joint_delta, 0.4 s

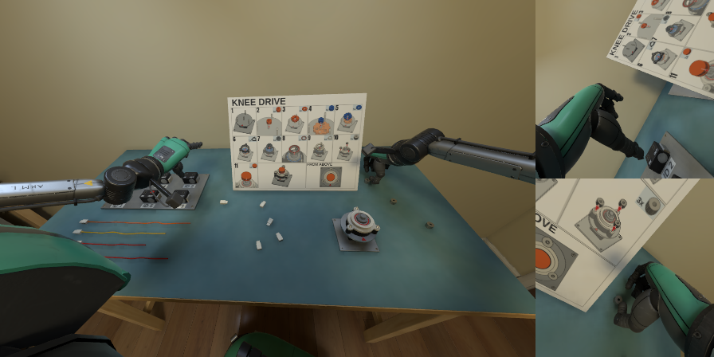R joints 98 27 -109 67 78 -39 33, 680 -101 25, 1 1 -100, 95 32 2, 15, tips 17 26 106, 17 68 108, 6 44 75, -10 40 66, -22 39 60. L joints 54 114 -75 134 -31 -34 102, 459 436 132, 63 32 -70, -77 24 -59, 69, tips 15 12 123, 15 -101 125, 7 -43 75, -10 -40 66, -21 -39 60. Torso joints 243. Base. Head 22 36. Camera 136 33 451, 67 30 -68, 37 -93 -5

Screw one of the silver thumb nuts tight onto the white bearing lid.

R489498500492496509497501t500500500i500501500m500500500r501500500l500500500 L500500500500500500500501t500500500i500496499m500500500r500500499l500500500 B500500500
